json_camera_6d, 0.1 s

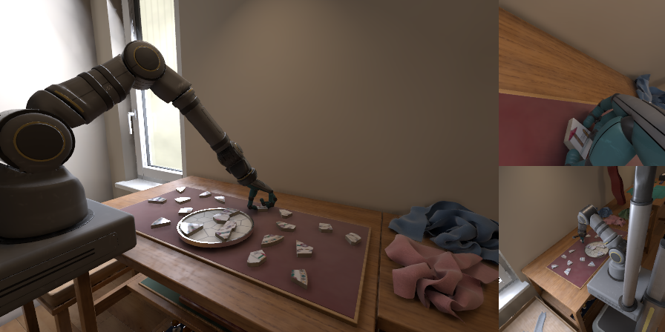R 40 143 760, -2 98 21, 97 -3 22, 21, tips 14 16 91, 14 62 91, 5 37 63. Base. Camera 1096, 1 -98 -22
{"arm": {"position": [0.040, 0.143, 0.760], "rotation": [-0.225, -0.213, 0.951, 0.974, -0.032, 0.223], "gripper": 0.021, "thumb": [0.014, 0.016, 0.091], "index": [0.014, 0.062, 0.091], "middle": [0.005, 0.037, 0.063]}, "base": [0.000, 0.000, 0.000]}

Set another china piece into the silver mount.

{"arm": {"position": [0.041, 0.145, 0.760], "rotation": [-0.224, -0.213, 0.951, 0.974, -0.032, 0.222], "gripper": 0.019, "thumb": [0.014, 0.018, 0.091], "index": [0.014, 0.062, 0.091], "middle": [0.005, 0.037, 0.062]}, "base": [0.000, 0.000, 0.000]}
